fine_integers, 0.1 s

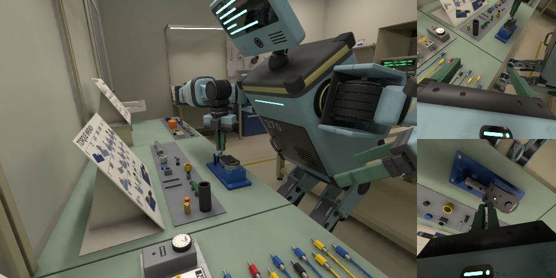R 349 -42 111, 0 0 -100, -67 74 0, 7. L 274 406 195, 34 -75 -57, -91 -41 0, 110. Base. Camera 631 651 368, -31 -91 -28, -94 34 -6
34910,-4233,11138,-11252,29309,55,725,27414,40561,19510,20269,-13173,10568,11000,0,0,0

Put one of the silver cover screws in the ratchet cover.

34827,-4197,10759,-11252,29297,92,0,27410,40569,19498,20272,-13173,10565,11000,0,-6,0
